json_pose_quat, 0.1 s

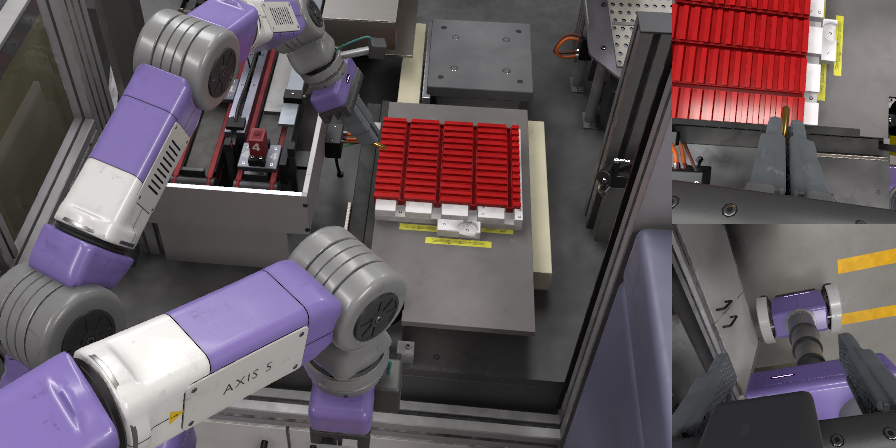R 360 50 332, 0 0 -100, 0 -100 0, 94. L 316 692 122, 48 -4 -87, -9 -100 0, 7. Camera 414 -340 1061, -10 66 -74, 99 12 -2
{"right": {"position": [0.360, 0.050, 0.332], "rotation": [0.000, 1.000, 0.000, 0.000], "gripper": 0.094}, "left": {"position": [0.316, 0.692, 0.122], "rotation": [0.010, 0.967, -0.044, 0.251], "gripper": 0.007}}

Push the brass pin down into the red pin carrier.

{"left": {"position": [0.279, 0.696, 0.139], "rotation": [0.015, 0.983, -0.065, 0.172], "gripper": 0.000}}
